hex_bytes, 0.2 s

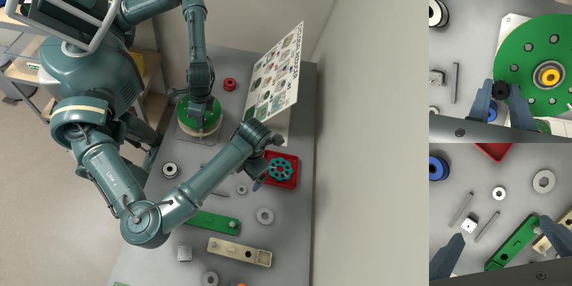R 106 702 313, 0 100 0, 61 0 -80, 106. L -25 736 528, 1 100 0, 25 0 97, 23. Base. Camera 883, 3 86 51, 100 -3 0

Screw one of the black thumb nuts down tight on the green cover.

8008008008008008000A6805801860800800800D7B800800800
